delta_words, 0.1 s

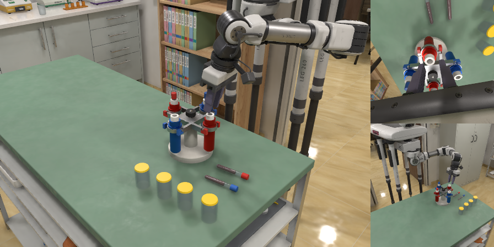R 71 422 836, -18 97 13, -57 0 -82, 29. Base. Camera 608, 0 50 87, 100 0 0

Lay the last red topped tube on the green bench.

R left 37 up 16 away 38 tipnear 3 tipright 4 open 2 B500500500
